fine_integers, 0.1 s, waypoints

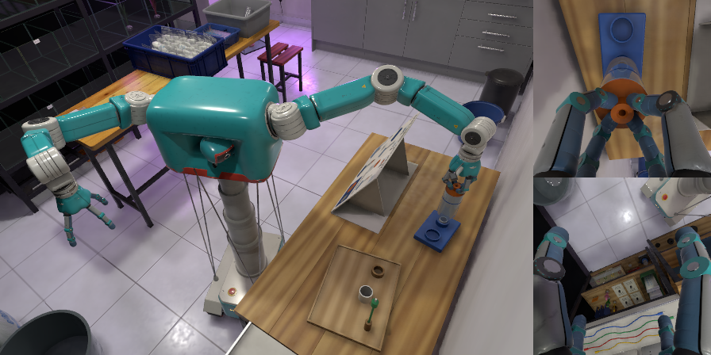R 494 -190 354, 0 0 -100, 0 100 0, 126, tips 0 -73 123, 72 0 123, 0 72 123, -72 0 123. L 34 808 213, 2 -1 -100, 29 -96 1, 15, tips 0 15 121, 15 0 121, 0 -13 120, -13 0 120. Base. Camera 930 525 1083, -66 -26 -70, -27 96 -10
49365,-19043,35409,-6,-31399,-16,12610,0,-7258,12321,7239,0,12327,0,7241,12326,-7240,0,12327,3370,80765,21283,30988,4530,232,1495,0,1520,12136,1509,0,12107,0,-1315,12006,-1326,0,11977,0,0,0

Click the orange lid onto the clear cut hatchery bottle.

49364,-18919,35458,-5,-31403,-1,12610,0,-7253,12323,7235,0,12329,0,7235,12329,-7235,0,12329,3406,80883,21057,30963,4496,197,0,0,-294,11026,-1118,0,10370,0,1064,10449,1058,0,10406,-10,-5,11
